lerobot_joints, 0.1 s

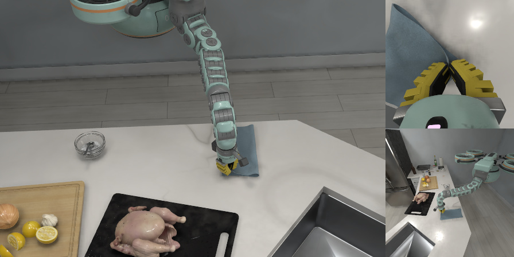R joints 9 26 16 3 11 -32 -40, 654 -239 20, 1 9 -100, 1 -100 -9, 0. Torso joints 674. Camera 1414 -1152 1279, -53 52 -67, 72 69 -3
{"j1.pos": 9.3, "j2.pos": 25.6, "j3.pos": 15.8, "j4.pos": 3.3, "j5.pos": 11.3, "j6.pos": -31.7, "j7.pos": -40.4, "grip.pos": 0, "t1.pos": 674.5}

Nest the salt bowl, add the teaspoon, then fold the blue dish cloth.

{"j1.pos": 9.0, "j2.pos": 25.5, "j3.pos": 16.0, "j4.pos": 3.4, "j5.pos": 11.6, "j6.pos": -31.7, "j7.pos": -40.3, "grip.pos": 0, "t1.pos": 674.5}
